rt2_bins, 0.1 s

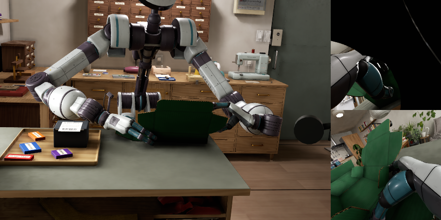R 734 -162 878, -4 85 -52, 98 13 13, 119, tips 30 -25 144, 30 138 149, 6 138 150. L 749 116 936, -21 -86 -47, 11 46 -88, 55, tips 21 -20 153, 30 -96 155, 5 -96 154. Base. Camera 2173 -510 1361, -93 27 -24, 27 96 6

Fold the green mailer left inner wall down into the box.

0 128 128 128 128 128 128 2 129 129 128 129 120 129 128 128 128 128 128 128 128 128 128 136 128 128 128 128 128 128 128 128 128 128 128 128
